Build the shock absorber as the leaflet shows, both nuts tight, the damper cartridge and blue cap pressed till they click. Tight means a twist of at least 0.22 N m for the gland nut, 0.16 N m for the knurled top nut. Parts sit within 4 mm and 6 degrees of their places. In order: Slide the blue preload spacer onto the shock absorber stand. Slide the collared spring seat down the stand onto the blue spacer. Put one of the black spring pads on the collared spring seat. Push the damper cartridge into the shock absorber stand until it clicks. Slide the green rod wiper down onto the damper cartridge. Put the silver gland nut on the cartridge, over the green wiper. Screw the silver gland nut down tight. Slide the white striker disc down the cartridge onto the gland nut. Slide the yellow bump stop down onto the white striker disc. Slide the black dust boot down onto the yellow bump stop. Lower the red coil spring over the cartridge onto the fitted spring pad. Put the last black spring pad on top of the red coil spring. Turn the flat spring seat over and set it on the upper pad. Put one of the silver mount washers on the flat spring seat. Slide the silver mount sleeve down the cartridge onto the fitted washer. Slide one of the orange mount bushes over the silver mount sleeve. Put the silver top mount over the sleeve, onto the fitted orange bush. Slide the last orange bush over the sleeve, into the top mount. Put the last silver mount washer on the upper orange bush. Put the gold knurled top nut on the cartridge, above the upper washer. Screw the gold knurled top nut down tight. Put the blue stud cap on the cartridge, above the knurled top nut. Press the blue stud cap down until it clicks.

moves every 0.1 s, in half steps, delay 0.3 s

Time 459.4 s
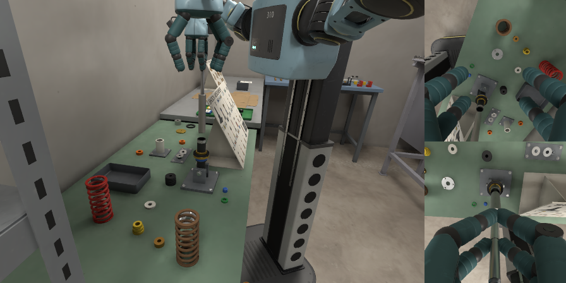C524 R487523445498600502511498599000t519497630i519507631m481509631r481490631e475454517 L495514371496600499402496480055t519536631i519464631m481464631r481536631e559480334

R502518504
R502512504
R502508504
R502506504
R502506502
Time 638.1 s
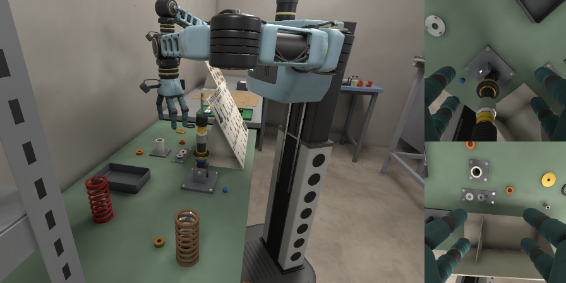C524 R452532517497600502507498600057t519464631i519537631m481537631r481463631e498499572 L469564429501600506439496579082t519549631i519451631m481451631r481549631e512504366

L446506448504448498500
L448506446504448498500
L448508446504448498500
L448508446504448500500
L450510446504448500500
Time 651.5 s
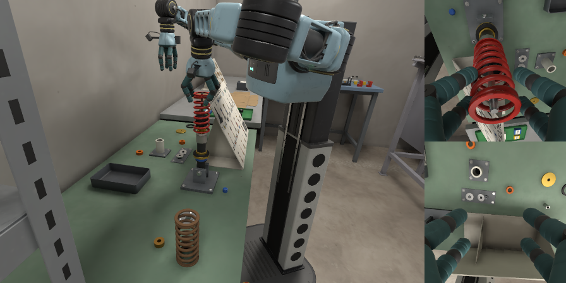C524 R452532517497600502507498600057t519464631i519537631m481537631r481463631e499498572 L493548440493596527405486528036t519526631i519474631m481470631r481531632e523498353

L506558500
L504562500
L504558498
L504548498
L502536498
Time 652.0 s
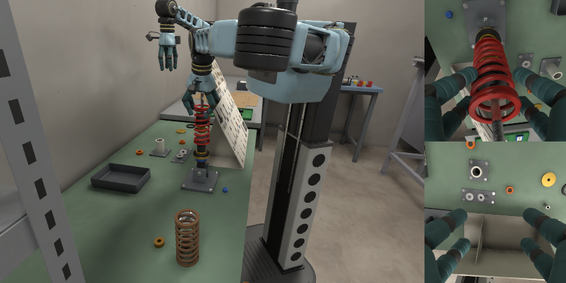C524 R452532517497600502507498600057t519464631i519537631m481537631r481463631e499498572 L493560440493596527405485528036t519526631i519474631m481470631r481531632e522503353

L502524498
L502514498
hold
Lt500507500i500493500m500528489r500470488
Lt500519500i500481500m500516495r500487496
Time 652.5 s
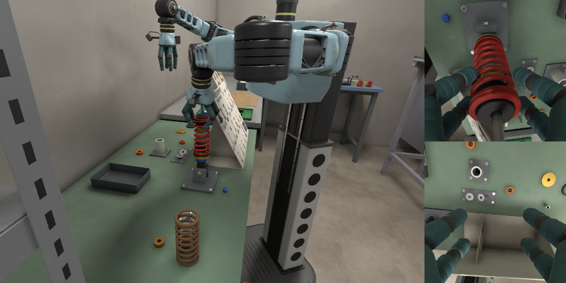C524 R452532517497600502507498600057t519464631i519537631m481537631r481463631e499498572 L493567439493596527405485528036t519526631i519474631m481474631r481528631e522507353

Lt500519500i500480500m500511497r500493498
Lm500507498r500495499
Lm500503499r500497499
Lt500502500m500499500r500499500
Lm500496500r500501500
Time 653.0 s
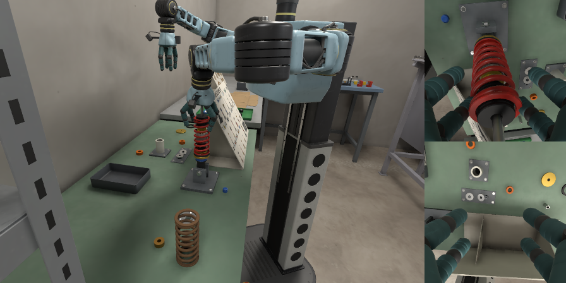C524 R452532517497600502507498600057t519464631i519537631m481537631r481463631e499498572 L493568439493596527405485528070t519544631i519458631m481474631r481531631e522507353

Lm500493500r500504500
Lm500492500r500506500
Lm500491500r500508500
Lm500490500r500510500
Lm500491500r500508500
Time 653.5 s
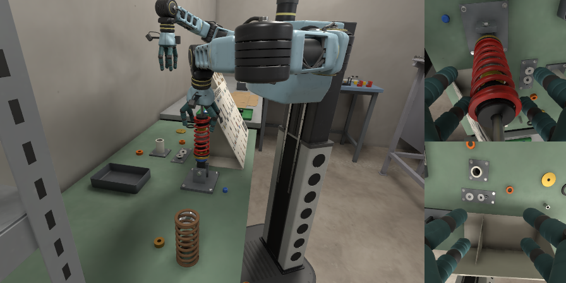C524 R452532517497600502507498600057t519464631i519537631m481537631r481463631e499498572 L493568439493596527405485528077t519547631i519454631m481466631r481535631e522507353

Lm500493500r500506500
hold
hold
hold
L504492500
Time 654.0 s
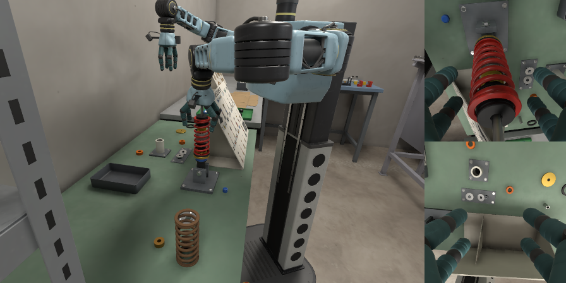C524 R452532517497600502507498600057t519464631i519537631m481537631r481463631e499498572 L493568439493596527405485528077t519547631i519453631m481454631r481546631e522507353

L504482500
L504466498500500496500
L502450498498500490500
L502436498496500484500
L502428498496500484500
L500444484
L496468462498500492500
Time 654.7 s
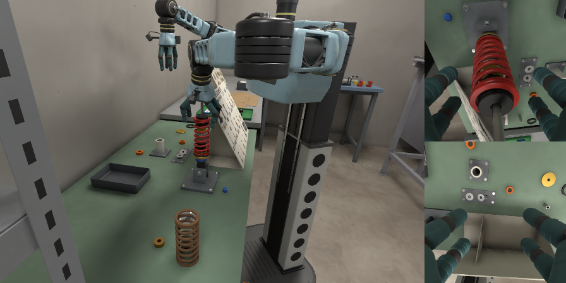C524 R452532517497600502507498600057t519464631i519537631m481537631r481463631e499498572 L493564439495596527405487528078t519547631i519453631m481453631r481547631e522505353

L494486432498500498500
L494496406494500500500
L499496382492500502500
L505492368488500502500e580496440
L515488358486500502500e590494442
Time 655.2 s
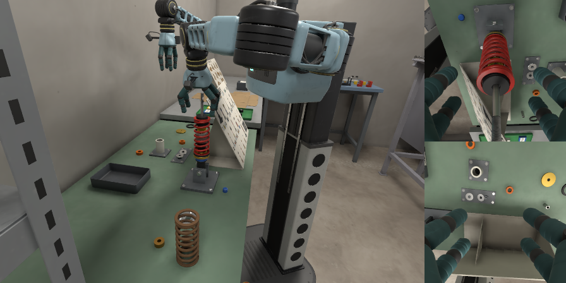C524 R452532517497600502507498600057t519464631i519537631m481537631r481463631e499498572 L493554435502597525404495528078t519547631i519453631m481453631r481547631e523502352

L523486354486502504500e600490446
L531484352486500504500
L537482352486500504500
L541482354484500502500
L543484356484500502500
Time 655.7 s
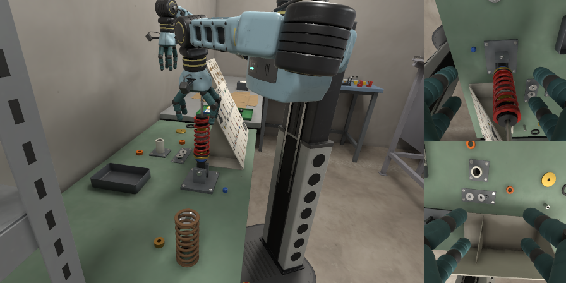C524 R452532517497600502507498600057t519464631i519537631m481537631r481463631e499498572 L493553410500598519404495528078t519547631i519453631m481453631r481547631e540501341

L545486356484500502500
L545488358484500502500
L543488366486500502500
L539490378486500502500
L530494398488500502500
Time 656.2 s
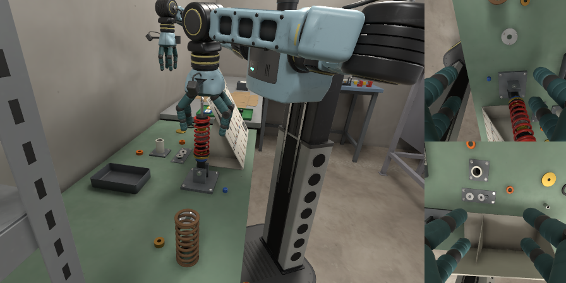C524 R452532517497600502507498600057t519464631i519537631m481537631r481463631e499498572 L500550381498599510404495529078t519547631i519453631m481453631r481547631e562502334

L522496420
L512498450
L506498474496500500500
hold
hold
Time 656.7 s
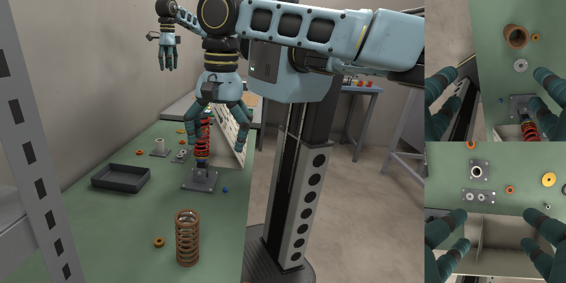C524 R452532516497600502507498600057t519464631i519537631m481537631r481463631e499498572 L507548357496600503404495529078t519547631i519453631m481453631r481547631e578505333

hold
hold
R502494500 L502494500
R502482500e498484498 L502482500e498480500
R502464500e498468498 L502464500e498462500
R502446502e498454498 L502446502e498450500
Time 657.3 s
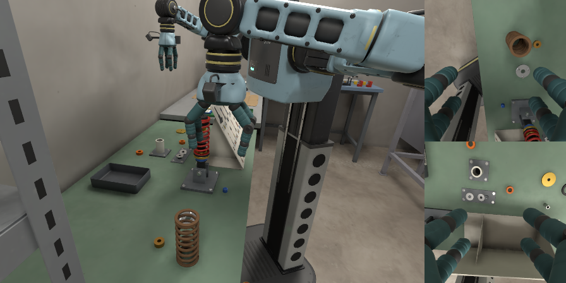C524 R452532516497600502507498600057t519464631i519537631m481537631r481463631e499498572 L507548354496600501404496529078t519547631i519453631m481453631r481547631e579505333

R504442502e498450498 L504444502e496450500
R504444502e498450498 L504444502e496452500
R502450500e498452498 L502450500e498452500
R502452500e498454498 L502452500e498454500
R502458500e498456500 L502458500e498458500
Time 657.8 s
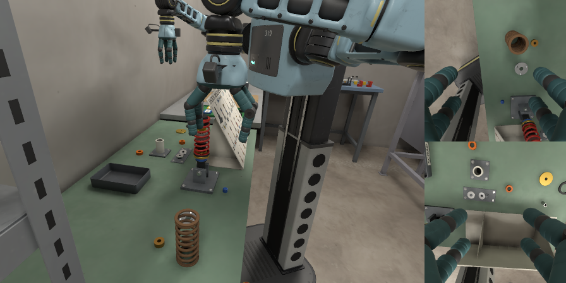C524 R452523516497600502507498600057t519464631i519537631m481537631r481463631e498490572 L507539355496600501404496529078t519547631i519453631m481453631r481547631e579497333

R502468502e500458502 L502468500e500458500
hold
hold
hold
hold
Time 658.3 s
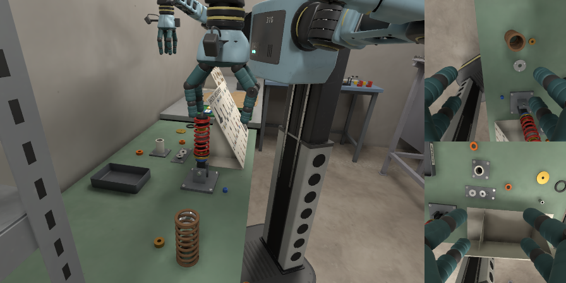C524 R452515516497600502507498600057t519464631i519537631m481537631r481463631e498483572 L507532354496600501404496529078t519547631i519453631m481453631r481547631e579490333

hold
B500499500
R504498500 B498491501
B495478501
B492464501
B491456502
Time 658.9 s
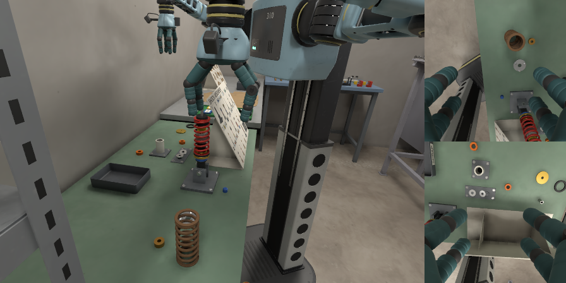C524 R452515517497600502507498600057t519464631i519537631m481537631r481463631e499481572 L507532355496600501404496529078t519547631i519453631m481453631r481547631e579488333

B490454502
R500500504 B492461501
B494474501
hold
hold
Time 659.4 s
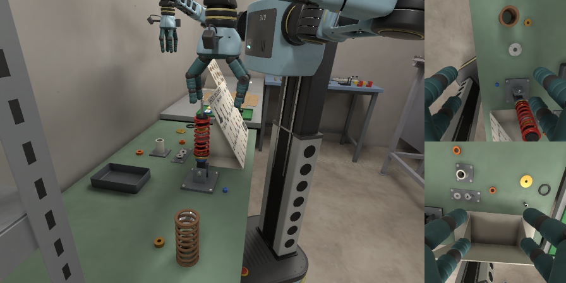C524 R449515539497600502506499600057t519464631i519537631m481537631r481463631e496482591 L505531377496600501404496529078t519547631i519453631m481453631r481547631e577488352

hold
hold
hold
hold
hold
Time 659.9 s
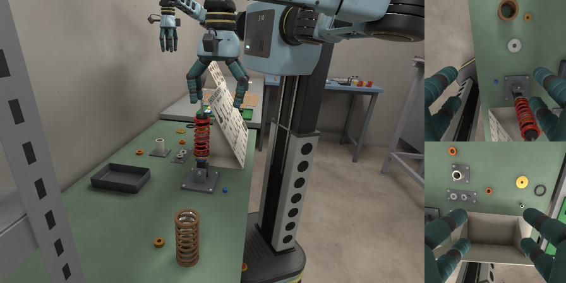C524 R449514539497600503506497600057t519464631i519537631m481537631r481463631e495481597 L506532378496600502404496528078t519547631i519453631m481453631r481547631e577488359

hold
hold
hold
hold
hold
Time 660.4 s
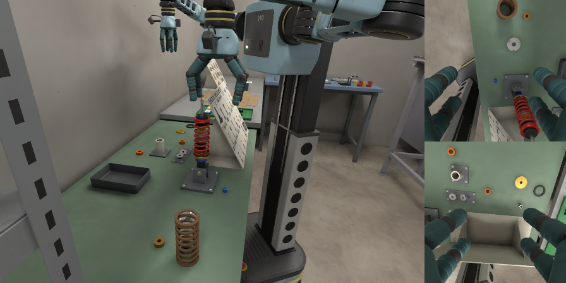C524 R449515541497600502506498600057t519464631i519537631m481537631r481463631e495481597 L505531380496600501404496528078t519547631i519453631m481453631r481547631e577488359

R486504508
R468512514t500496500i500504500m500503500r500496500
R456534527500508500500
R455560541500516500500m500503500
R469588558500526502500
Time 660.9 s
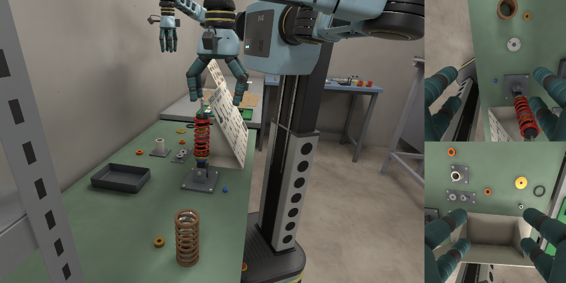C524 R447515542497600502506498600058t519463631i519537631m481537631r481463631e495481597 L506531380496600501404496528078t519547631i519453631m481453631r481547631e577488359

R485608570500532502500
R505620576500536502500
R519628576500538502500
R529630574500540502500
R537630572500540500500
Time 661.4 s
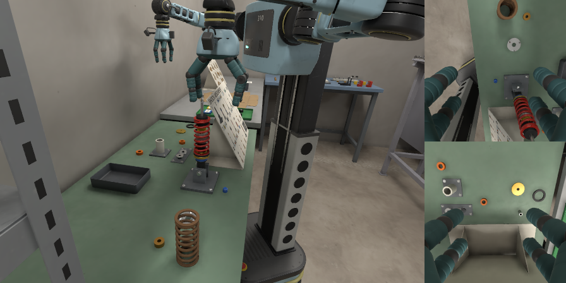C524 R441530551498600502519498598064t519460631i519540631m481540631r481460631e497485599 L505531379496600501404496528078t519547631i519453631m481453631r481547631e577488359

R539628570502540500500e564536519
R541626569502538500500
R543624567500538502500
R545624565500538502500
R549624565500540502500
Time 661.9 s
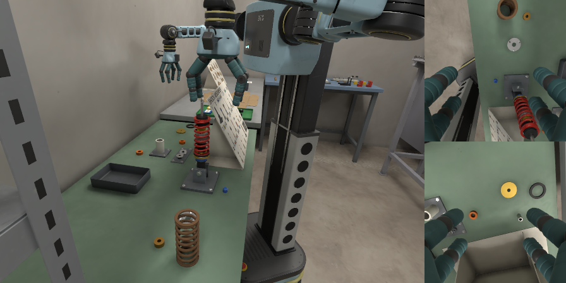C524 R447558567499600503547498588064t519460631i519540631m481540631r481460631e512495605 L505531380496600501404496528078t519547631i519453631m481453631r481547631e577488359

R553624567502540500500e530496506
R555624569500540500500e516486504
R555622569500538500500e500478502
R553622569500538502500e482476500
R553622567502538502500e464480496
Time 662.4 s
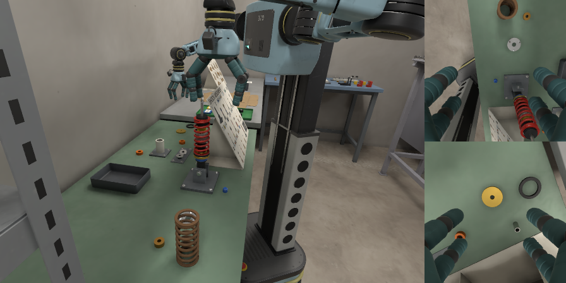C524 R456580578500600503567498574064t519460631i519540631m481540631r481460631e519497606 L506531380496600501404496528078t519547631i519453631m481453631r481547631e577488359

R549616561502536502500e454490491
R543606551502532502500e448504487
R534586538500526502500
R526568528500520500500
R516542518500514500500
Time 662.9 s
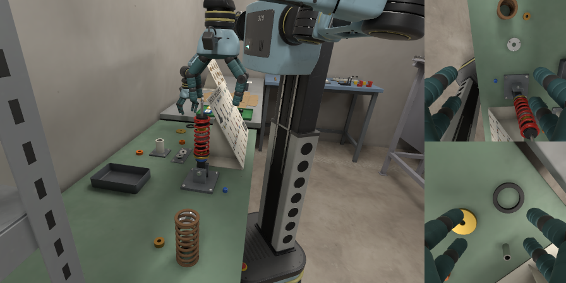C524 R467607591500600503585498553064t519460631i519540631m481540631r481460631e513493605 L505531380496600501404496528078t519547631i519453631m481453631r481547631e577488359

hold
hold
hold
hold
hold
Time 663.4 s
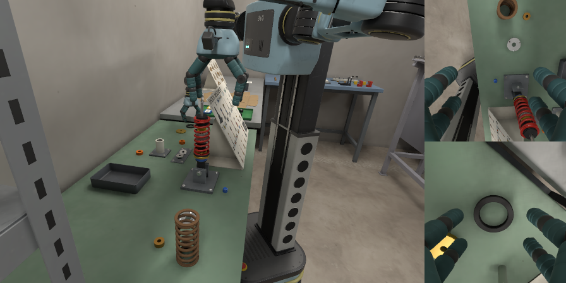C524 R470615595501600503589498545064t519460631i519540631m481540631r481460631e508495604 L505531380496600501404496528078t519547631i519453631m481453631r481547631e577488359

hold
hold
R500500500
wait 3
R502512498
R500526496
R500542494
R500548494
R502544496
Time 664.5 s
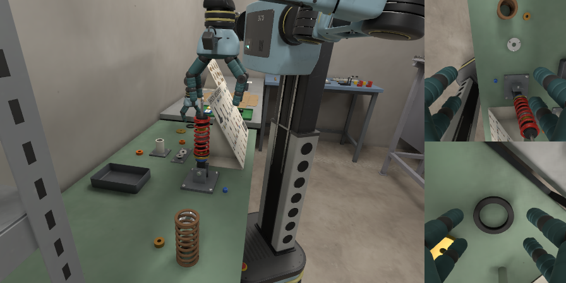C524 R470617595501600503589498545064t519460631i519540631m481540631r481460631e507496603 L506531380496600501404496528078t519547631i519453631m481453631r481547631e577488359

R502534498
R502522500
hold
hold
hold
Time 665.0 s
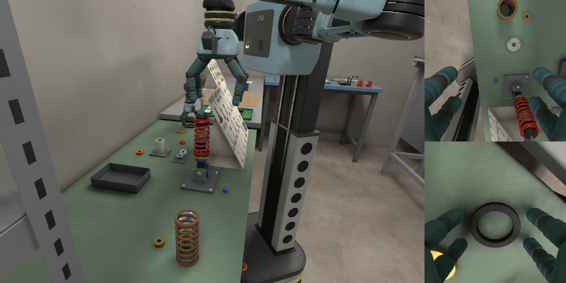C524 R470625594501600503589498545064t519460631i519540631m481540631r481460631e500500600 L505531380496600501404496528078t519547631i519453631m481453631r481547631e577488359

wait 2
Rt500505500i500495500m500495500r500505500
hold
Rt500505500m500495500r500505500
Rt500505500i500495500m500495500r500505500
Rt500505500i500495500m500495500r500505500
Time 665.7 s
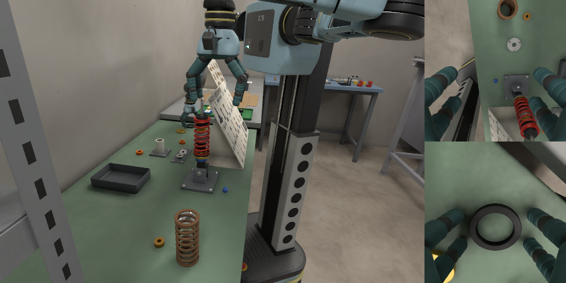C524 R470626594501600503590498545064t519461631i519540631m481540631r481460631e499501599 L506531379496600501404496528078t519547631i519453631m481453631r481547631e577488359

Rt500505500i500495500m500495500r500505500
Rt500505500i500495500m500495500r500505500
Rt500505500i500495500m500495500r500505500
Rt500505500i500495500m500495500r500505500
R500502500t499500500i500495500m500499500r500505500
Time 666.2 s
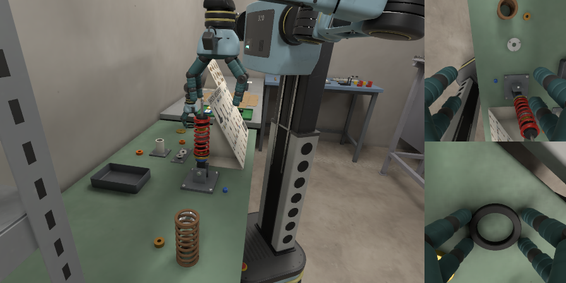C524 R470625594501600503590498545050t519469631i519534631m481533631r481468631e499501599 L506531379496600501404496528078t519547631i519453631m481453631r481547631e577488359

Rt500499500i500495500r500505500
R500500500t500505499i500493499m500492499r500507499
R500498500t500516496i500478494m500477494r500521494
R500494500t500524492i500465487m500464487r500534486
R500490500t500524491i500463484m500462484r500536483
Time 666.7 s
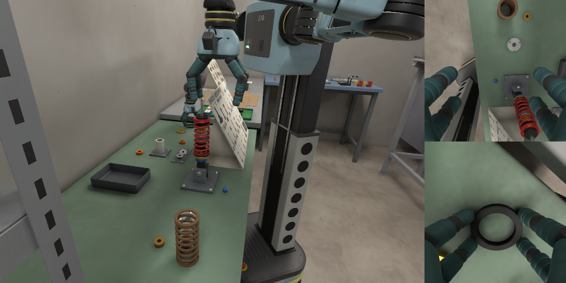C524 R470625594501600503590498544043t519471631i519531631m481531631r481472631e499501599 L506531379496600501404496528078t519547631i519453631m481453631r481547631e577488359

R500486500t500519494i500469488m500466487r500531487
R500484500i500474489m500473489r500526488
R502478500t499516494i500472488m500472488r500527487
R502478500t499517494i500471488m500471488r500528487
R502480500t499518493i500470487m500470487r500530486
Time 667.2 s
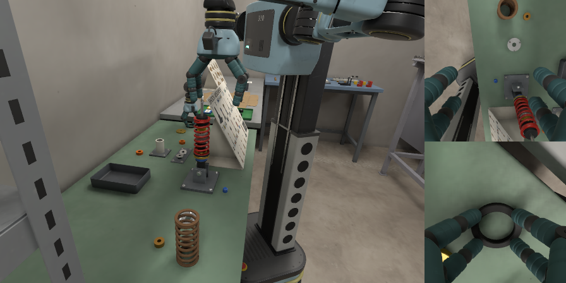C524 R469624594501600503590498545030t519478629i519524630m481524630r481478630e501500600 L505531380496600501404496528078t519547631i519453631m481453631r481547631e577488359

R502482500i500469486m500469486
R502486500
hold
R502494500
hold
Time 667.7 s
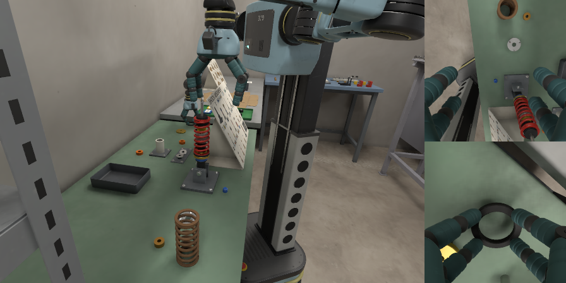C524 R469620594501600503589498545030t519478629i519524630m481524630r481478630e503498601 L506531380496600501404496528078t519547631i519453631m481453631r481547631e577488359

hold
hold
R498496496
R496490492
R492484484
R488478478
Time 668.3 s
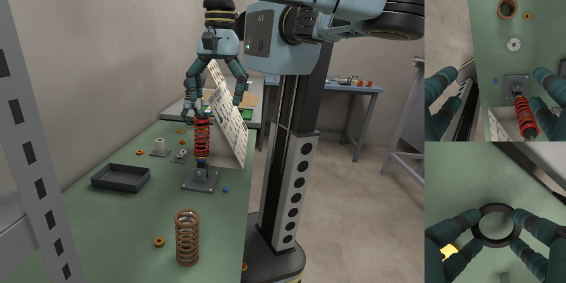C524 R469619594501600503590498545030t519478629i519524630m481524630r481478630e504497602 L505531380496600501404496528078t519547631i519453631m481453631r481547631e577488359

R486472468502498500500
R487466458
R485458446500496500500
R485454434500494500500
R483448424500492500500
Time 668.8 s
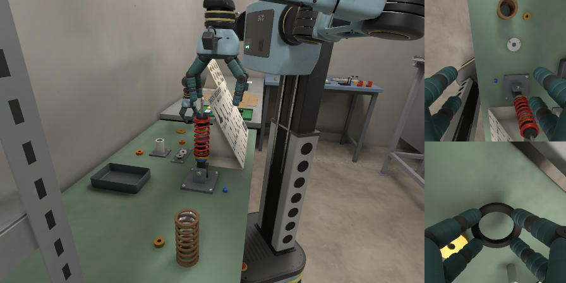C524 R467615589501600503589498545030t519478629i519524630m481524630r481478630e505496602 L505531380496600501404496528078t519547631i519453631m481453631r481547631e577488359

R483442414500490500500
R481432404500490500500
R483426394500490500500
R485424388498490500500
R487424382498488500500
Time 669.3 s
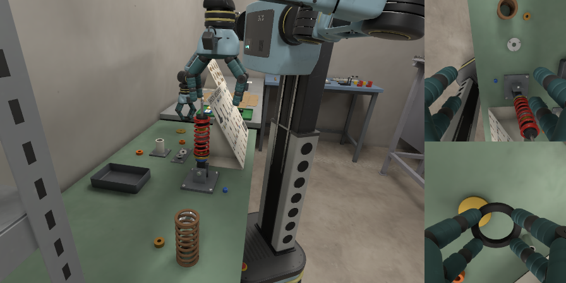C524 R464606576500600504587498549029t519478629i519524630m481524630r481478630e506495603 L505531380496600501404496528078t519547631i519453631m481453631r481547631e577488359

R489422378498488500500
R490422374500488500500
R492422372500488500500
R494424370500488500500
R496426370500486500500
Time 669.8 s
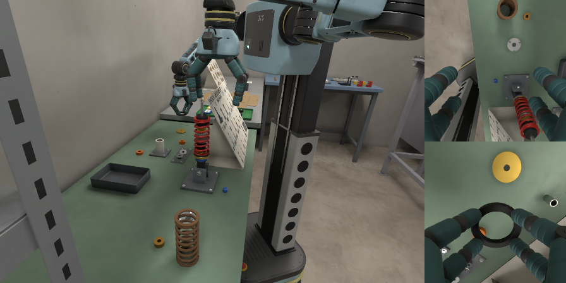C524 R460591554500600503583498555029t520479629i519524630m481524630r481478630e502495601 L505531380496600501404496528078t519547631i519453631m481453631r481547631e577488359

R498426370500486500500
R498424370498488500500
R502424370498488500500
R504424372498488500500
R506424372500488500500e423486409
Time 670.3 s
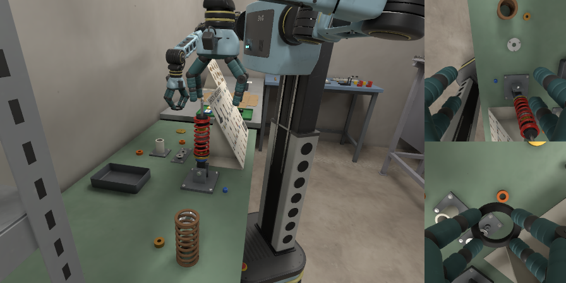C524 R458576528499600504578498562029t520479629i519524630m481524630r481478630e489497593 L505531379496600501404496528078t519547631i519453631m481453631r481547631e577488359

R508426370500488500500
R510428370500488498500
R514432368498486500500
R518432370498486500500
R524432368498488500500
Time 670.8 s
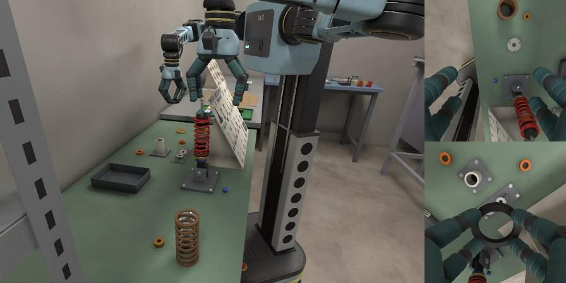C524 R459560500499600504572498569029t520479629i519524630m481524630r481478630e471495572 L505531379496600501404496528078t519547631i519453631m481453631r481547631e577488359

R530432370498488500500
R538432372498488500500
R546436377498488500500e488468376 Le498500502
R555442385498488500500
R561450395498490500500
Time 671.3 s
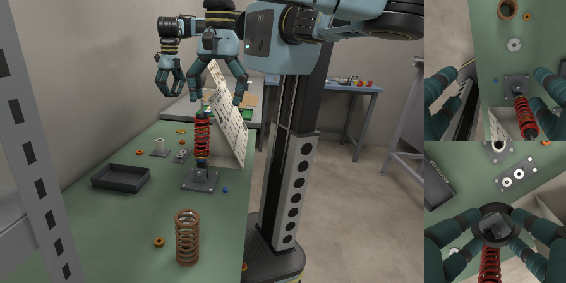C524 R462549477499600504567498574029t520479629i519524630m481524630r481478630e464492553 L506531379496600501404496528078t519547631i519453631m481453631r481547631e577488359

R565458407498490500500
R569468419498490500500
R571478435498490500500
R573486449498492500500
R572494463498494500500
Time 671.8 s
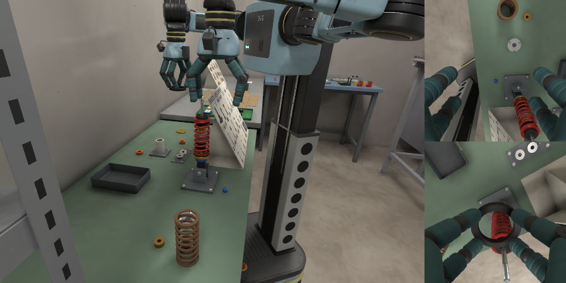C524 R472538455499600504561498579029t520478629i519524630m481524630r481478630e463487530 L506531379496600501404496528078t519547631i519453631m481453631r481547631e577488359

R570500473498494500500
R562504483
R552506491500496500500
R540504496500496500500
R530502500
